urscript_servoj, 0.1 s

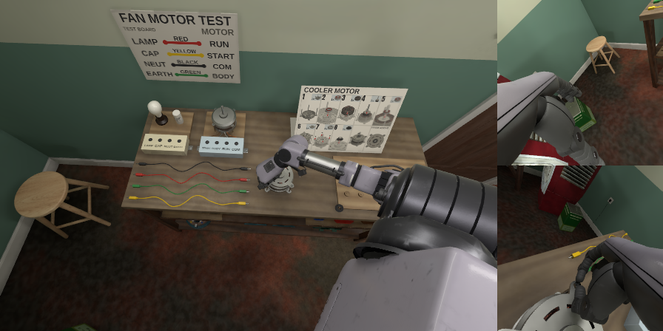R joints -18 33 96 68 -60 -70, 308 -367 76, -1 0 -100, 51 86 -1, 0, tips 15 35 108, 22 55 110, 5 43 66, -11 40 58, -27 38 54. L joints -52 49 123 -4 -37 59, 265 414 197, 0 0 -100, -99 -14 0, 96, tips 15 12 123, 26 -105 124, 5 -106 125, -16 -106 122, -40 -102 103. Torso joints 662. Base. Head -57 65. Camera 193 -51 953, 23 -35 -91, -84 -54 0
servoj([-0.3154, 0.5840, 1.6724, 1.1837, -1.0465, -1.2156]) # right
rq_move(255) # right
set_thumb([0.015, 0.035, 0.108]) # right
set_index([0.022, 0.055, 0.110]) # right
set_middle([0.005, 0.043, 0.066]) # right
set_ring([-0.011, 0.040, 0.058]) # right
set_little([-0.027, 0.038, 0.054]) # right
servoj([-0.9126, 0.8592, 2.1415, -0.0633, -0.6480, 1.0226]) # left
rq_move(0) # left
set_thumb([0.015, 0.012, 0.123]) # left
set_index([0.026, -0.105, 0.124]) # left
set_middle([0.005, -0.106, 0.125]) # left
set_ring([-0.016, -0.106, 0.122]) # left
set_little([-0.040, -0.102, 0.103]) # left
set_torso([0.662])
set_base([0.000, 0.000, 0.0000])
set_head([-0.9953, 1.1344])

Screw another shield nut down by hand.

servoj([-0.4506, 0.5292, 1.7719, 0.9066, -0.7469, -0.6893]) # right
set_thumb([0.016, 0.043, 0.105]) # right
set_index([0.021, 0.046, 0.105]) # right
set_middle([0.005, 0.043, 0.064]) # right
set_ring([-0.011, 0.041, 0.057]) # right
set_little([-0.027, 0.039, 0.053]) # right
servoj([-0.9136, 0.8598, 2.1421, -0.0669, -0.6491, 1.0255]) # left
